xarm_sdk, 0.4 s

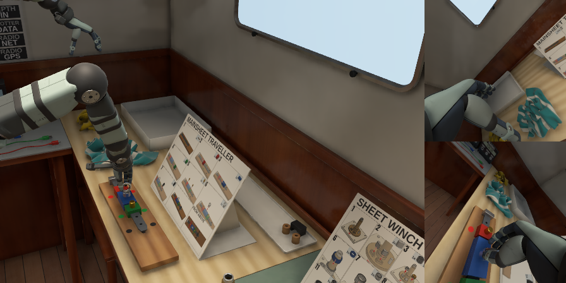R 471 -128 920, -1 0 -100, 54 84 0, 14, tips 13 25 105, 17 52 105, 3 52 105, -11 55 103. L 521 191 1280, 0 0 -100, -100 0 0, 81, tips 13 10 103, 18 -89 104, 3 -89 105, -11 -90 102. Base. Camera -4 -1205 1660, 55 71 -45, 80 -60 3
right.set_servo_cartesian([471.4, -128.4, 919.8, -179.9, -0.4, 147.0])
right.set_gripper_position(151)
right.move_thumb(12.7, 25.0, 105.0)
right.move_index(17.4, 52.0, 105.3)
right.move_middle(3.1, 51.9, 104.8)
right.move_ring(-10.6, 54.8, 102.6)
left.set_servo_cartesian([520.6, 191.3, 1279.5, 179.9, 0.0, -90.0])
left.set_gripper_position(850)
left.move_thumb(12.6, 10.3, 103.3)
left.move_index(17.8, -89.0, 104.3)
left.move_middle(3.4, -89.5, 105.3)
left.move_ring(-10.6, -90.1, 102.1)
base.move(0.0, 0.0, 0.0)

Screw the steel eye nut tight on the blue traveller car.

right.set_servo_cartesian([479.8, -124.1, 920.0, -179.7, 0.3, 101.5])
right.set_gripper_position(123)
right.move_thumb(12.7, 27.8, 104.0)
right.move_index(17.4, 52.2, 105.3)
right.move_middle(3.2, 52.0, 104.8)
right.move_ring(-10.6, 50.8, 101.6)
left.set_servo_cartesian([521.2, 191.9, 1279.1, 179.9, -0.1, -90.0])
